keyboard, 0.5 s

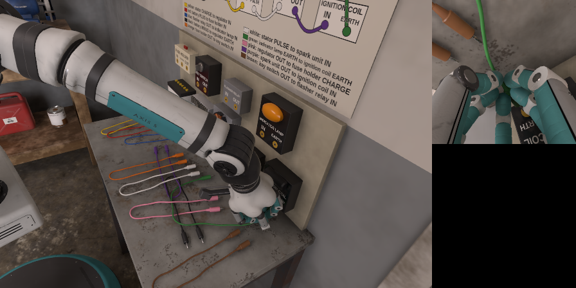R 131 506 416, 37 91 21, 79 -42 45, 14, tips 0 -15 147, 14 -5 146, 9 12 147, -9 12 147, -13 -4 146. Base. Camera 553, 3 59 80, 100 -5 0

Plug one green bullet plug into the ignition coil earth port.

> d2 middle -1 -1 0 ring 1 1 -1
